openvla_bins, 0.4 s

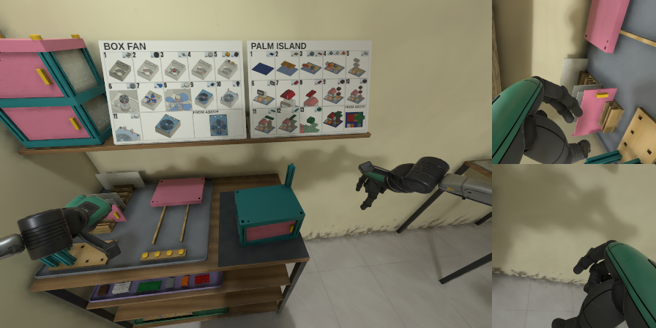R 387 109 568, -7 77 63, 29 -59 76, 44, tips 15 6 125, 15 87 125, 6 43 75, -10 40 66, -21 39 60. L -435 169 475, -64 56 53, -12 61 -78, 31, tips 15 -24 125, 24 -70 125, 7 -69 125, -10 -40 66, -22 -39 60. Base. Head -6 36. Camera 1425, 0 -79 -61

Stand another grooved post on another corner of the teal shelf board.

128 128 128 128 128 128 117 128 128 128 128 128 128 128 128 128 128 128 128 128 128 128 69 155 132 128 100 108 82 128 128 128 128 128 128 128 128 128 128 128 128 128 128 128 128 128 128 128 128
